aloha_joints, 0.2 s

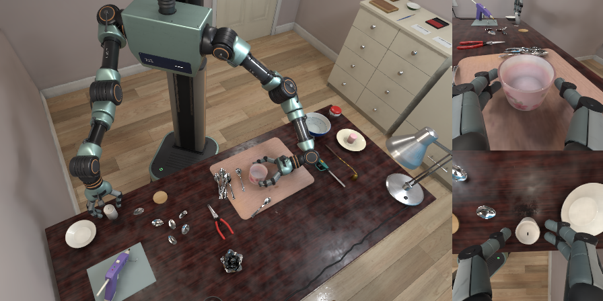R joints 60 -15 28 -1 -79 58, 694 -37 817, 14 15 -98, 71 -70 0, 56, tips 0 -37 145, 12 36 147, -12 36 147. L joints -14 58 51 139 -90 -32, 349 500 791, 40 -85 -34, -91 -43 1, 89, tips 0 54 146, 12 -53 147, -12 -52 147. Torso joints 662. Camera 1046 450 1830, -60 -10 -80, -25 97 7
[-0.239, 1.016, 0.898, 2.430, -1.575, -0.565, 0.71, 0.000, 0.054, 0.146, 0.012, -0.053, 0.147, -0.012, -0.052, 0.147, 1.047, -0.270, 0.491, -0.019, -1.376, 1.008, 0.44, 0.000, -0.037, 0.145, 0.012, 0.036, 0.147, -0.012, 0.036, 0.147, 0.662]

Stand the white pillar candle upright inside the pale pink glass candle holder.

[-0.237, 1.008, 0.910, 2.423, -1.562, -0.559, 0.73, 0.000, 0.055, 0.146, 0.012, -0.054, 0.147, -0.012, -0.054, 0.147, 1.043, -0.270, 0.494, -0.021, -1.377, 1.008, 0.44, 0.000, -0.037, 0.145, 0.012, 0.036, 0.147, -0.012, 0.036, 0.147, 0.662]
